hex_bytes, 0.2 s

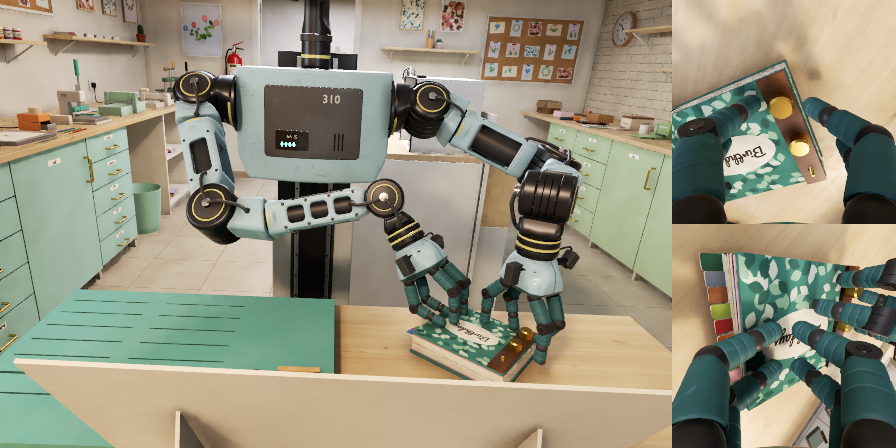R 205 387 668, 51 77 -39, 61 -64 -47, 7, tips 19 -9 129, 19 14 131, -19 14 131, -19 -9 129. L 303 385 618, 0 100 0, 43 0 -90, 33, tips 19 22 130, 19 -27 134, -19 -56 131, -19 56 131. Base. Camera 441, 1 33 94, 100 -4 0

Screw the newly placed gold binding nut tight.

800800800800800800E37800800800800800800800800800800800800800800800800800800C0B8007E180D8008337D9800800800800800800800800800
